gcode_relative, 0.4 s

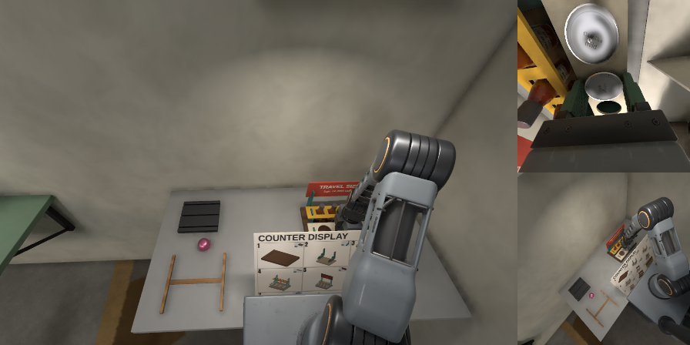R 430 -167 853, 5 0 -100, -100 -2 -5, 56. Base. Camera 20 164 1620, 68 -2 -73, -3 -100 0

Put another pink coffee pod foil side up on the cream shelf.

G91 G1 X0.0 Y0.0 Z0.0 A0.0 B0.0 C0.0 S71.1
